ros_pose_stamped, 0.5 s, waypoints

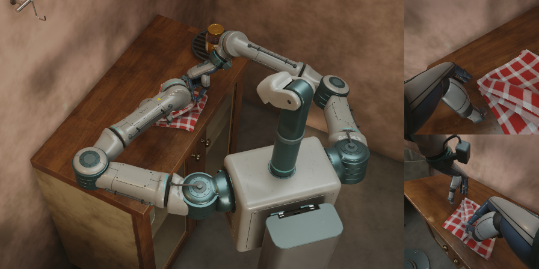R 526 92 974, -39 17 -90, 39 92 0, 0, tips 16 42 122, 17 55 121, 7 33 70, -8 29 64, -17 31 56. L 497 237 944, 8 -15 -99, -53 -85 8, 79, tips 15 -1 122, 21 -95 122, 4 -95 123, -13 -95 120, -28 -95 102. Camera -656 421 2358, 59 -18 -79, -27 -96 1
right_pose: {position: {x: 0.5263, y: 0.0920, z: 0.9742}, orientation: {x: -0.194, y: -0.956, z: -0.046, w: 0.215}}
right_gripper: {position: 0.0000}
right_thumb: {thumb_x: 0.0159, thumb_y: 0.0420, thumb_z: 0.1217}
right_index: {index_x: 0.0169, index_y: 0.0548, index_z: 0.1207}
right_middle: {middle_x: 0.0066, middle_y: 0.0327, middle_z: 0.0700}
right_ring: {ring_x: -0.0076, ring_y: 0.0285, ring_z: 0.0641}
right_little: {little_x: -0.0170, little_y: 0.0312, little_z: 0.0565}
left_pose: {position: {x: 0.4968, y: 0.2369, z: 0.9437}, orientation: {x: 0.959, y: -0.271, z: 0.061, w: 0.061}}
left_gripper: {position: 0.0790}
left_thumb: {thumb_x: 0.0155, thumb_y: -0.0007, thumb_z: 0.1222}
left_index: {index_x: 0.0208, index_y: -0.0946, index_z: 0.1216}
left_middle: {middle_x: 0.0037, middle_y: -0.0949, middle_z: 0.1233}
left_ring: {ring_x: -0.0127, ring_y: -0.0952, ring_z: 0.1198}
left_little: {little_x: -0.0278, little_y: -0.0946, little_z: 0.1020}

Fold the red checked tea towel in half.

right_pose: {position: {x: 0.5261, y: 0.0919, z: 0.9743}, orientation: {x: -0.194, y: -0.956, z: -0.046, w: 0.215}}
right_thumb: {thumb_x: 0.0179, thumb_y: 0.0604, thumb_z: 0.1136}
right_index: {index_x: 0.0202, index_y: 0.0375, index_z: 0.1137}
right_middle: {middle_x: 0.0069, middle_y: 0.0326, middle_z: 0.0700}
right_ring: {ring_x: -0.0077, ring_y: 0.0288, ring_z: 0.0637}
right_little: {little_x: -0.0166, little_y: 0.0312, little_z: 0.0569}
left_pose: {position: {x: 0.4967, y: 0.2368, z: 0.9441}, orientation: {x: 0.959, y: -0.271, z: 0.062, w: 0.061}}
left_gripper: {position: 0.0851}
left_thumb: {thumb_x: 0.0135, thumb_y: 0.0099, thumb_z: 0.1218}
left_index: {index_x: 0.0207, index_y: -0.0948, index_z: 0.1221}
left_middle: {middle_x: 0.0037, middle_y: -0.0854, middle_z: 0.1233}
left_ring: {ring_x: -0.0127, ring_y: -0.1056, ring_z: 0.1178}
left_little: {little_x: -0.0288, little_y: -0.0989, little_z: 0.0994}
